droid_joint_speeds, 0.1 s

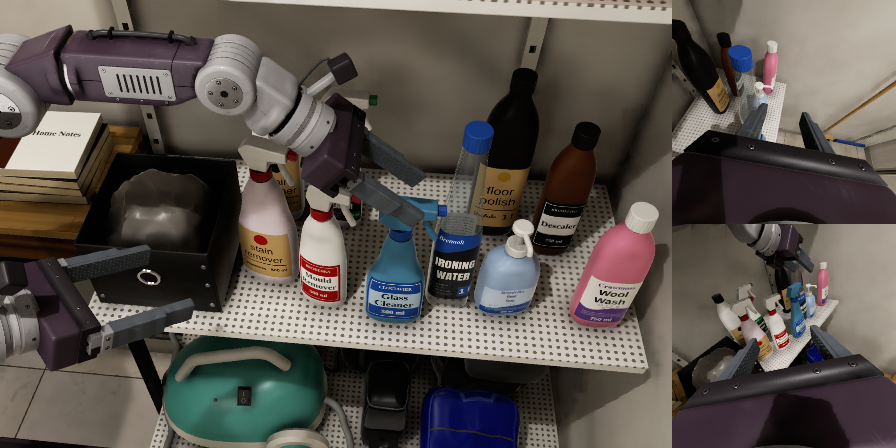R joints -16 2 135 127 34 -144, 465 48 303, 66 65 -37, 70 -71 0, 88. L joints 1 45 46 1 38 -1, 742 195 323, 78 0 -62, 0 -100 -1, 56. Torso joints 609. Camera 710 -384 913, -7 66 -75, 99 10 0

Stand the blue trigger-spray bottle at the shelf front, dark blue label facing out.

[0.00, 0.00, 0.00, 0.00, 0.00, 0.00, 0.20, -0.10, -0.01, -0.12, -0.12, 0.13, 0.15, 0.49, 0.000]
